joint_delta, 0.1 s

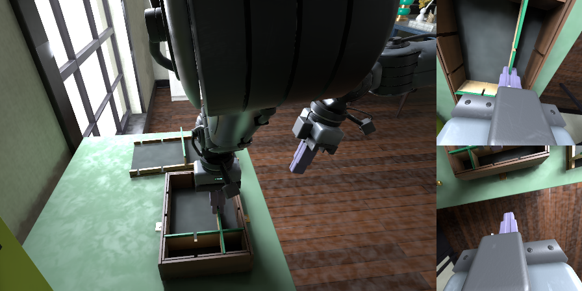R joints -8 22 -65 102 -18 -64 -6, 125 29 148, 0 26 -97, 100 0 0, 0. L joints -40 -5 -3 94 9 -54 -9, 118 210 53, 0 0 -100, 0 -100 0, 4. Torso joints 693. Camera -300 254 518, 82 -9 -57, -11 -99 0

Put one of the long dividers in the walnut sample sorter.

R500500501501499500500500 L502498502496500502503520
